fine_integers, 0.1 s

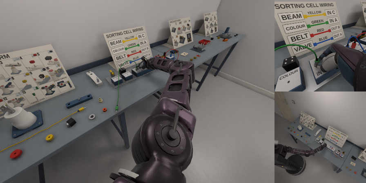R 346 -736 64, 71 15 -69, 23 -97 3, 1, tips 15 29 104, 14 48 106, 5 37 53, -9 36 47, -19 35 43. Base. Head -68 44. Camera 78 -77 497, 27 -67 -69, -93 -38 0
34595,-73627,6377,-28055,-3439,-12123,98,1546,2912,10385,1360,4797,10575,548,3744,5300,-894,3609,4702,-1853,3541,4287,0,0,0,-11861,7683

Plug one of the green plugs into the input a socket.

34599,-73449,5335,-28057,-3457,-11904,0,1696,5637,9045,1977,1868,8963,546,3749,5296,-909,3623,4672,-1819,3546,4297,11,19,3,-11852,7682
